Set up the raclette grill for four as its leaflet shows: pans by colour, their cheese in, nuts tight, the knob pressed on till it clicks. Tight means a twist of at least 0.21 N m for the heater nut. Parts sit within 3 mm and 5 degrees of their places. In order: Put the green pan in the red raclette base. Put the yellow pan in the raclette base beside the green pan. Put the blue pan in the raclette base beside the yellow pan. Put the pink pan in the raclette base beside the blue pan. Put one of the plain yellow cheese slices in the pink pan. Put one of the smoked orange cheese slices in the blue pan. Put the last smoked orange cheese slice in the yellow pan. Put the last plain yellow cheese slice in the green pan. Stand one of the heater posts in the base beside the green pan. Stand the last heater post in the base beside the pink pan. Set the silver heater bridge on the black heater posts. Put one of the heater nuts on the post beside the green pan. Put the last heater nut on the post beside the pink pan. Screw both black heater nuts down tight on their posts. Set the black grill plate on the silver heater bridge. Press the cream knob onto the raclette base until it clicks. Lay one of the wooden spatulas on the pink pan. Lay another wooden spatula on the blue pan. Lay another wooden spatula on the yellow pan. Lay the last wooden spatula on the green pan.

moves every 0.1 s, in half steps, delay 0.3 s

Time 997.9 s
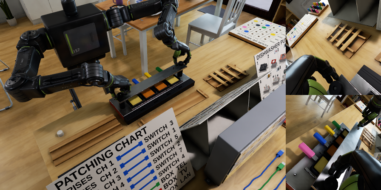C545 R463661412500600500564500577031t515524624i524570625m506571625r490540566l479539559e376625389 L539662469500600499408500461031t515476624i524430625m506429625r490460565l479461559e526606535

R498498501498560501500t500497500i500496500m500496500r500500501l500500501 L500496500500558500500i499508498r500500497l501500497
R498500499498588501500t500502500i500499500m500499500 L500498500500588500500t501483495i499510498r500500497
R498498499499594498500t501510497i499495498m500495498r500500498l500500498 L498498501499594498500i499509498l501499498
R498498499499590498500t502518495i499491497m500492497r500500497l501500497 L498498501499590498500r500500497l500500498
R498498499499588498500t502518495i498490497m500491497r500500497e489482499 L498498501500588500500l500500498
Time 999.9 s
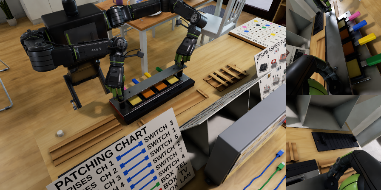C545 R463661412501600500471500404020t515528624i524563625m506565625r490542556l478541552e402601404 L540661469500600499569500572021t514470623i523433625m506434625r490457556l478458551e524613550

R493498504502502499500t502519494i499494498r500501500
hold
R493498504502496499500t501512497i499496499m500495498 L495498505502496499500t503490497i499507498m500504498
R493498504502482501500t500503500i500499500m500499500r500499500 L495498503502482499500t501498500i500502500m500501500
R493498504502468501500t499498500i500501500m500502500 L497498503500468500500t500501500i500498500m500499500
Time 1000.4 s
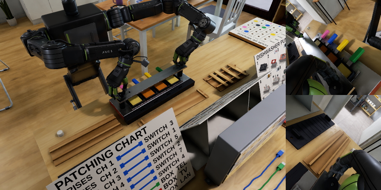C545 R463661411501600499433500426020t514528624i524562625m506565625r490542556l478542551e409603408 L540661468499600499594501535021t514470624i524434625m506435624r490457556l478458551e527609538

R495498503502462499500t499497500i500503500m500504500 L497498503499462498500t501503500i500496500m500496500
R497500503502462499500t498494500i500508500m500507500r500500501l500500501 L499498502499462498500t501507500i500493500m500493500r500501501l500500501
R498500501502462499500t499493500i500511500m500507501r500499504l500499504e483484492 L500498500500464500500t502509500i500494500m500492500r500502504l500501504
R498500501502454499500t500495500i500508500r500499503l501497504e478466495 L501498498500454500500t501507500m500495501r500501503l500501503
R498500501500426500500t501498500m500503500r500499506l501498505e459460486 L500500500500426500500t501503500r500502506l501502505
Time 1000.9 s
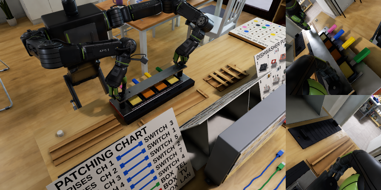C545 R463661412501600499447500415026t515524624i524564625m506567625r490542556l478542551e406602407 L539661469500600500585500552026t513473624i524432625m506432624r490457556l478458551e526611543

R496498501500404500500l500500503 L499500502500404500500r500501504l500500503
R495496503500400500500r500500504l500500503 L495498503500400500500r500500504l500500503
R496496501500404500500t500501500 L494496500500404500500r500500502l500500502
R498498499502406499500r500500502l501500502 L498496499498406501500r500500502
R500500500502408499500r500500502 L498498499500406500500r500500502
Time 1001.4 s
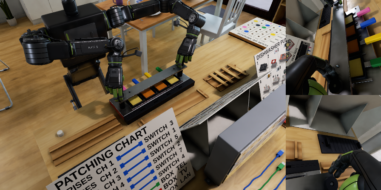C545 R463661412500600500503500400040t515519624i524574625m506574625r490540562l478539557e396595402 L540662469500600501542500591040t515481624i524426625m506425625r490460562l478460556e522616557

R498500501500410500500l501500501 L498498501500408500500r500500502l501500501
R496498501499410498500e432522477 L498496501499410498500
R496498501501412498500 L498498501500410500500
R498498501502416499500 L498498501500416500500l500501501
R498498499502422499500 L498498501500420500500e520466451
